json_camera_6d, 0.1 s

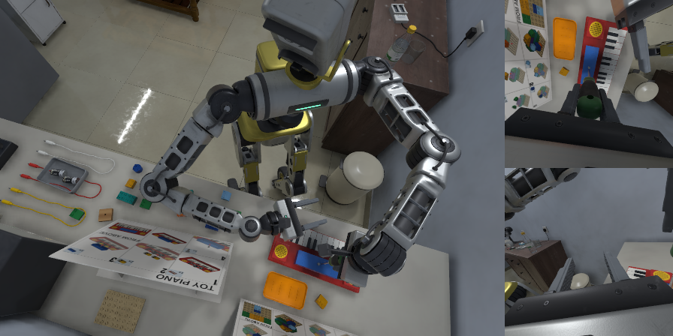R 193 128 744, 96 -20 21, 27 89 -37, 54. L 229 243 659, -6 40 92, 38 -84 39, 32. Base. Camera 937, 6 -40 -92
{"right": {"position": [0.193, 0.128, 0.744], "rotation": [0.112, -0.409, -0.905, 0.269, 0.890, -0.369], "gripper": 0.054}, "left": {"position": [0.229, 0.243, 0.659], "rotation": [-0.925, -0.366, 0.101, 0.376, -0.841, 0.390], "gripper": 0.032}, "base": [0.000, 0.000, 0.000]}

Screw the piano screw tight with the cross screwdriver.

{"right": {"position": [0.194, 0.128, 0.744], "rotation": [0.112, -0.410, -0.905, 0.270, 0.889, -0.370], "gripper": 0.054}, "left": {"position": [0.229, 0.242, 0.658], "rotation": [-0.991, 0.087, -0.101, -0.120, -0.913, 0.390], "gripper": 0.023}, "base": [0.000, 0.000, 0.000]}
